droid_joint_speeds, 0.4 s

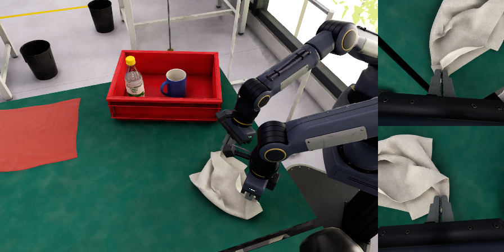R joints -50 81 6 41 -20 55 3, 469 346 42, 18 28 -94, 84 -55 0, 3. L joints 78 14 45 102 147 -56 -21, 340 498 97, 4 4 -100, -2 -100 -4, 2. Torso joints 478. Camera 323 910 791, 30 -60 -75, -89 -46 1

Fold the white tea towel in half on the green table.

[-0.02, -0.02, 0.00, -0.03, 0.01, 0.05, 0.01, 0.97, 0.00, 0.00, 0.00, 0.00, 0.00, 0.00, 0.00, 0.97, 0.000]
